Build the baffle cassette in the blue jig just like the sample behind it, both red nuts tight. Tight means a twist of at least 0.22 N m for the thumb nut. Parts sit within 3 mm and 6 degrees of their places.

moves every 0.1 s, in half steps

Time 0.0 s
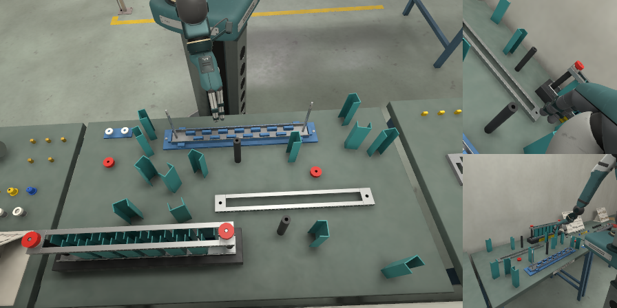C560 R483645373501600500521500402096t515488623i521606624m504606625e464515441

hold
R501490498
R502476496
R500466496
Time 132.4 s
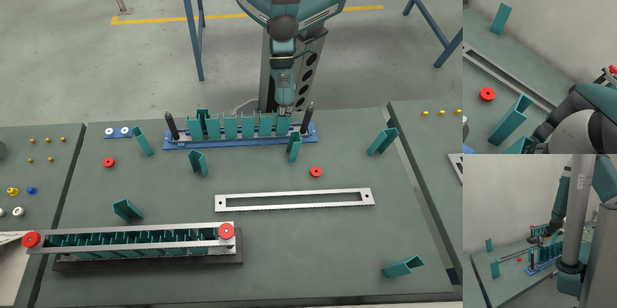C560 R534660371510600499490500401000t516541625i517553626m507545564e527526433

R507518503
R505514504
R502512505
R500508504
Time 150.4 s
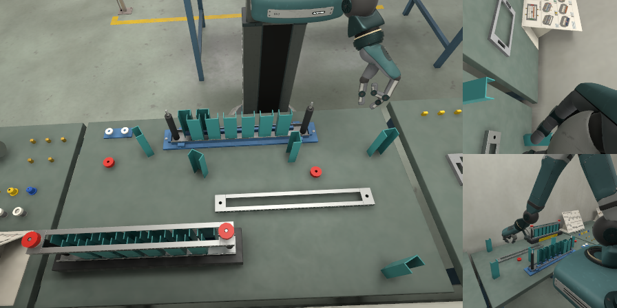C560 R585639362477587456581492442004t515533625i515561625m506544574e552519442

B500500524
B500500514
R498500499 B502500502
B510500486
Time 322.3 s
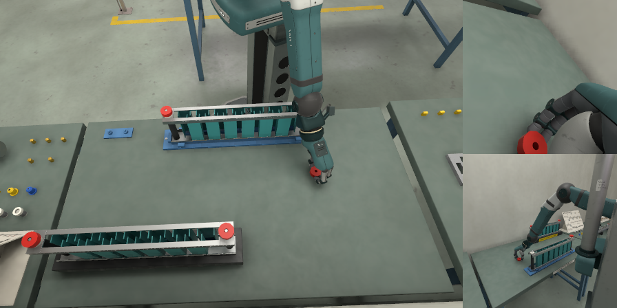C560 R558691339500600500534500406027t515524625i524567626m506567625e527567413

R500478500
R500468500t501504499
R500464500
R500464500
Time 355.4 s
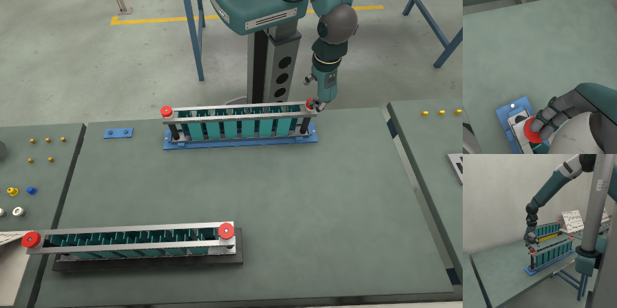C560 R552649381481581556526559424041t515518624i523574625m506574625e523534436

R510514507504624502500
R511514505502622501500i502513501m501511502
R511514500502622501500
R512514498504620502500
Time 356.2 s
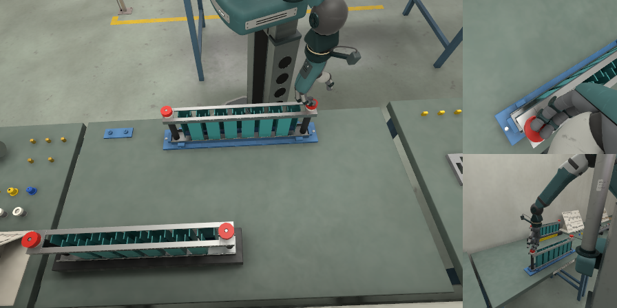C560 R557648379559580512422560483042t515518624i524576625m506576625e522530440

R503516493502616501500i502512501
R503516493500616500500
R503516493500618500500
R500518494500610500500
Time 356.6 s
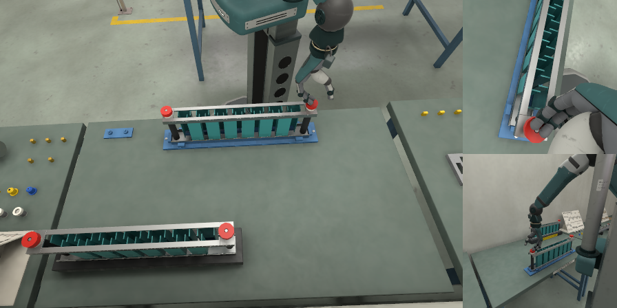C560 R557648375550580466434560545043t515518624i524576625m507577625e523529441

R500518496500572500500
Rm500508502
R505518498498508499500m499508502
hold
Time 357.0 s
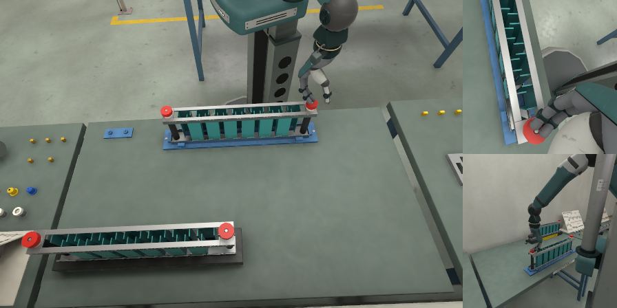C560 R556648375536580453451559564043t515518624i524576625m508577625e524530441

Rm498507503
R506516496
R506504496
R505494498498496499500i501511500
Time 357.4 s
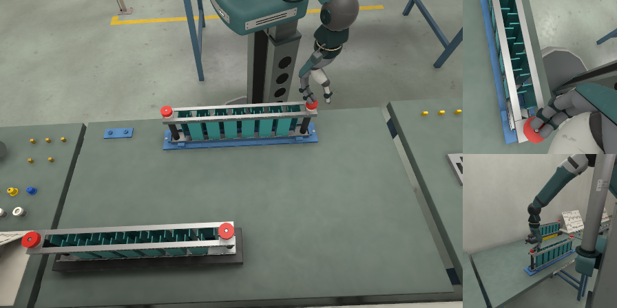C560 R556648374536580453451559564046t515518624i524579626m506579627e524530441

R506492500498462499500m499505501
R504494506498426499500i500506500
R503496508498408499500i500501500m500498499
R501498507500402500500i500498500m501494498
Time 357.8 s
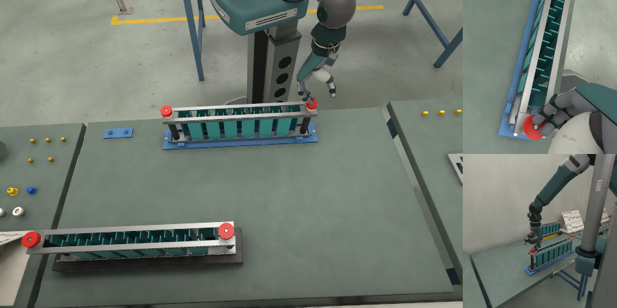C560 R558646376555580477426560531050t515518624i525585626m506581627e523529442

R501500507500402500500i499493500m501494498
R501500507500402500500i499492499
R501500509498402499500i499493500m500498499
R499500508500400500500
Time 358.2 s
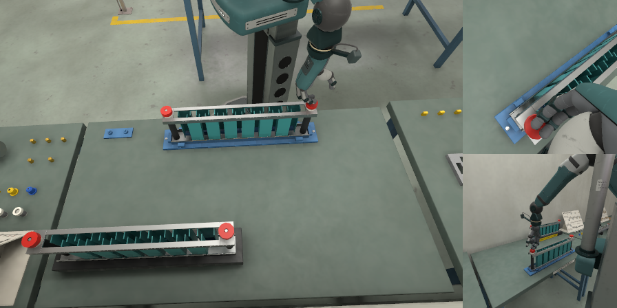C560 R558646379557580518424560476043t515518624i524577625m507576625e521529441

R495502507500400500500i500498500
R495502507498400499500
R497502507486398496500
R496500509474398495500
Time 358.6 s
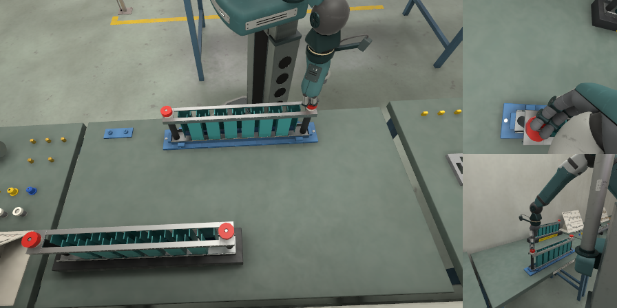C560 R556647382533582547460557429042t515518624i524575625m506576625e521530440

R496502509460396496500
R497506507451396499500
R500508504444398504500
R501510503438400513500
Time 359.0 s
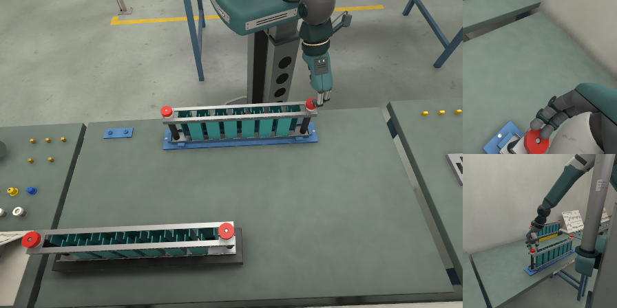C560 R555649382502596528524527407042t515518624i524575625m506576625e519525446

R499510502433402520500
R500510500433406526500
R502508496435412536500
R502506494442422539500
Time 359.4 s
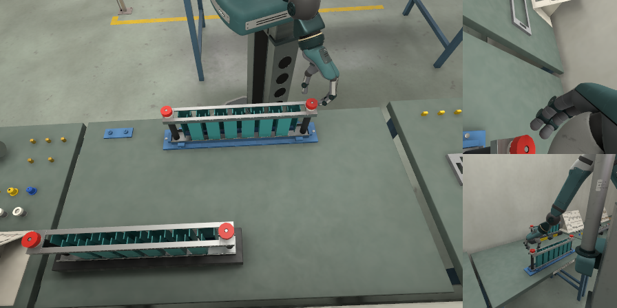C560 R554650380481596481572500430042t515518624i524576625m506576625e519524449

R502504496464450528500
hold
hold
R500502500500500500500
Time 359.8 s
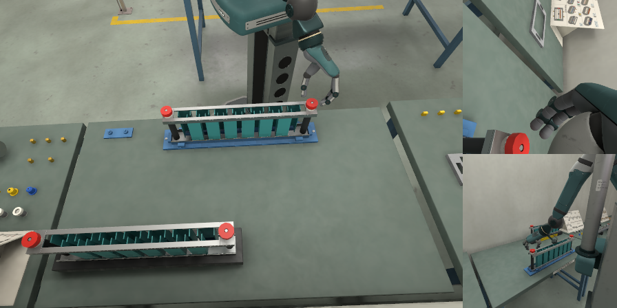C560 R554650378476589462585500447042t515518624i524576625m506576625e521524448

hold
hold
R499510502
R497522501
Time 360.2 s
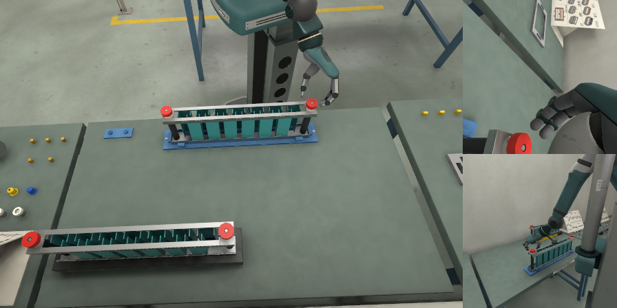C560 R554652379476589462585500448042t515518624i524576625m506576625e521525448

R498528499
R500524500
R500514500
hold
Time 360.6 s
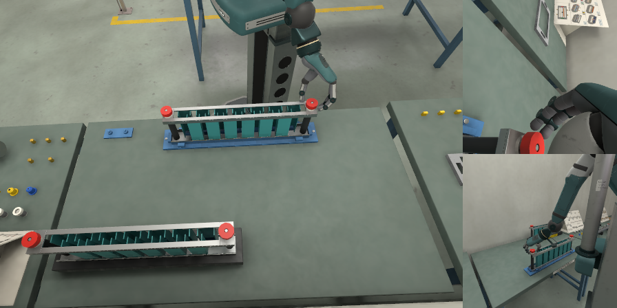C560 R553656378476589462585500447042t515518624i524576625m506576625e523527444

hold
Rt500505500i500494500m500494500
Rt500511500i500488500m500488500
Rt500511500i500488500m500488500
Rt500502500i500499500m500499500
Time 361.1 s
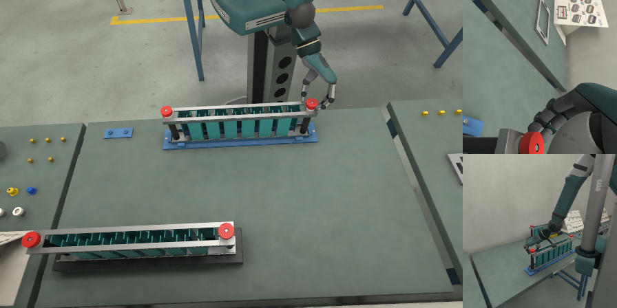C560 R554656378476589461585500448028t515525625i524568626m507568626e523527444

R499502502t501508497i499497498m500497497
Rt502519494i498492497m499493496
Rt503525491i498488496m499488495
hold
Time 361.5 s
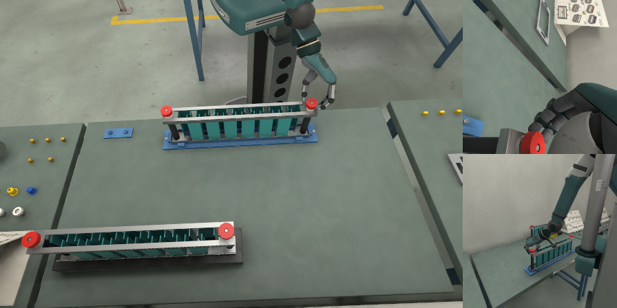C560 R554656378476589462585500448025t515527624i523568625m506568625e523527444

Rt503525492i498486496m500486495
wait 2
R498498499509512493500m500487496
R499496497516524487500
R497496497520528484500
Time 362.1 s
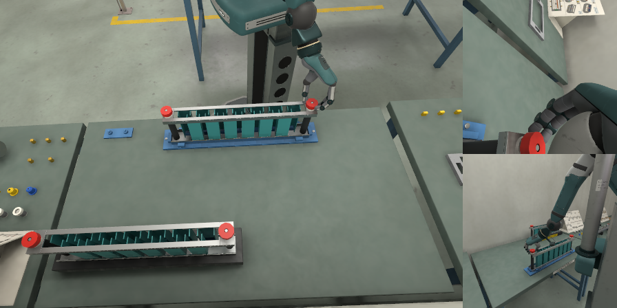C560 R554656378478593471579500439025t514527624i523567625m507568625e522527444

R497498497520530484500
R497498497518530484500
R495496496516532483500
R495496496516532483500
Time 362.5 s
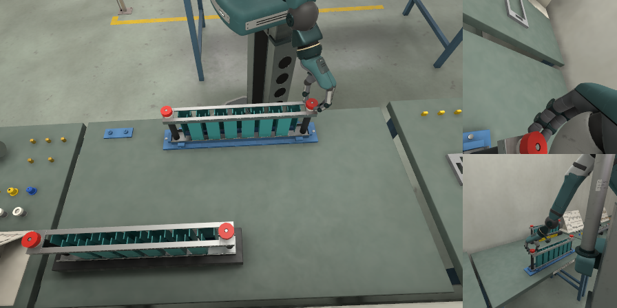C560 R554656378485598487564500424024t512528624i523566625m507567625e521527444

R494498498514532482500
R494498498512532481500t508525491i499488497m499488495
R494498498510532481500
R494498498510532481500
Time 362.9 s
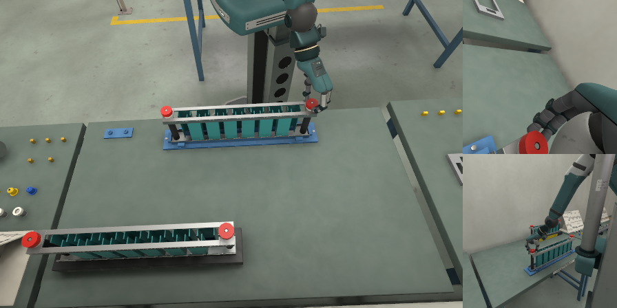C560 R553656378497600498546500411023t511528623i525566625m507567624e520527443

R494498500510532481500t510525491
R492498499509532480500
R492498499507532479500
R494498500505532478500t511524492i497487496
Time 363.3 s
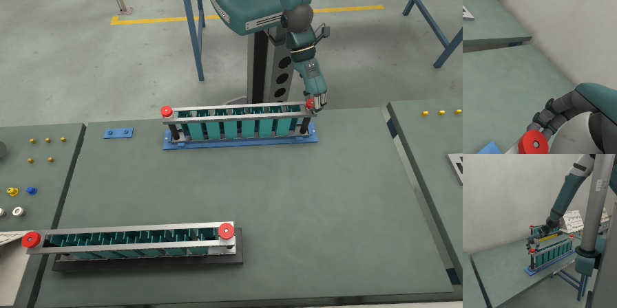C560 R553656378511599503525500403023t511529623i525566625m507567624e519527443

R494498500506532476500
R493500501504532476500
R493500501502532475500t513525492
R493500501501530477500
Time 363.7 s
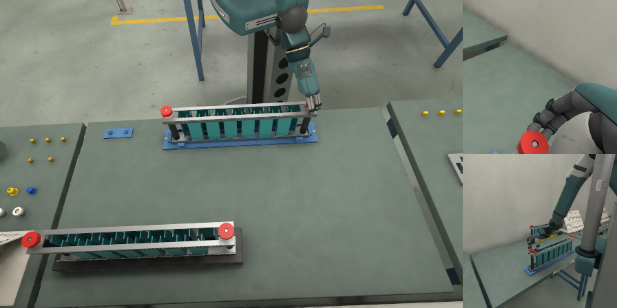C560 R553656378526596501506500400023t511529623i525567625m507567624e519527442

R492500503499530476500
R492502503498528473500
R492502503498526475500t514524491i497486495m499487496
R493500501498518484500
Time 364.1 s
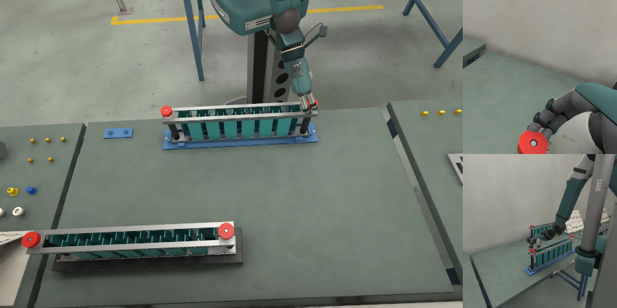C560 R552656378543590493485500401023t511529623i525567626m507568624e519528441

R496500500
hold
Rt516524491i497484495
Rt511518494i497488496m499490497
Rt504506499i499496499m500496499
Rt500499500i500501500m500501500
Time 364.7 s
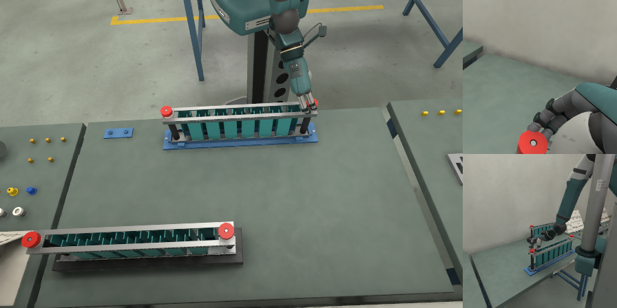C560 R552656378544589492484500401024t511529623i524568626m506568625e519528441

Rt500497500i500503500m500503500
Rt501496500i500505500m500505500
Rt503491500i499507499m500508500
Rt504492501i499505500m500505501
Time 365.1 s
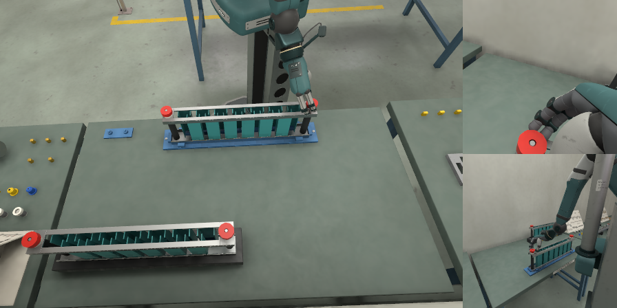C560 R552656378545589492484500401032t511525623i525572626m506572625e519528441

Rt503495501i500502500m500501501
R500500500501498503500t502499501m500499500
R503500499502490512500i500499500
R503498497502480520500
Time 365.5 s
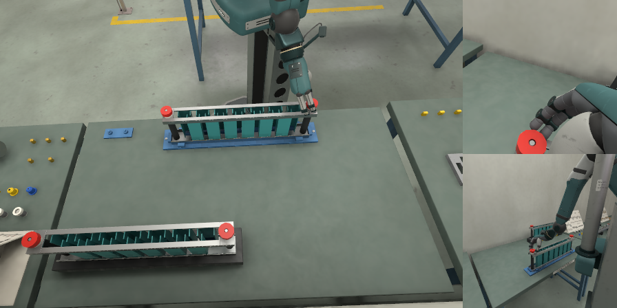C560 R552656378542591494486500401041t514519624i524575626m506575625e519528441

R505496498502474525500
R505496498501472524500
R504498500499472523500
R504498500499472523500
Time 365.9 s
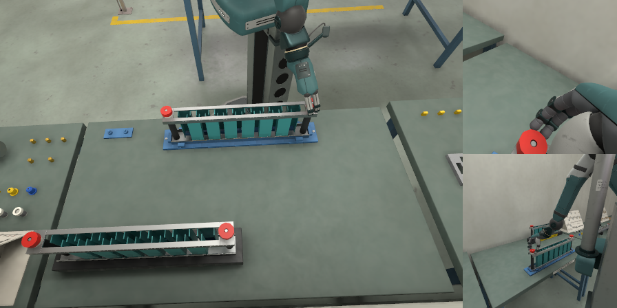C560 R552656378528596500503500400041t515519624i524575625m506575625e519527442

R504500500499470523500
R504500500497470523500
R504500500495470522500
R506498502493470521500
